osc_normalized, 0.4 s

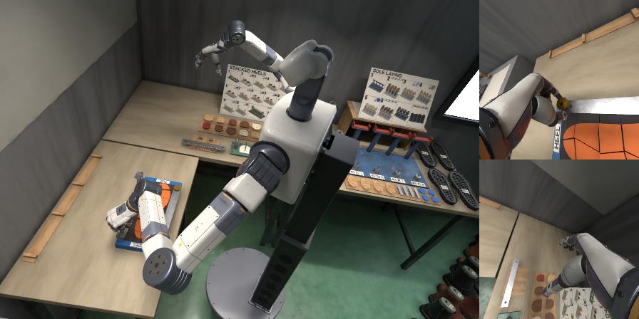R 538 -317 432, 0 0 -100, 100 0 0, 96, tips 15 -12 123, 21 106 124, 4 106 125, -13 107 122, -28 104 102. L 486 352 77, 0 0 -100, -68 -73 0, 14, tips 15 -25 124, 15 -65 125, 7 -44 65, -10 -42 58, -21 -41 53. Camera -39 786 1066, 22 -70 -68, -89 -43 16

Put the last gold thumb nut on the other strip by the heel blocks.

[0.000, 0.000, 0.000, 0.000, 0.000, 0.000, -1.00, 0.000, 0.000, 0.000, 0.000, 0.000, 0.000, 0.000, 0.000, 0.000, 0.000, 0.000, 0.000, 0.000, 0.000, 0.000, 0.000, -0.013, -0.020, 0.000, 0.000, 0.000, 0.99, 0.000, 0.000, 0.000, 0.000, 0.000, 0.000, 0.000, -0.002, 0.006, 0.001, 0.000, 0.007, 0.000, 0.000, 0.000]
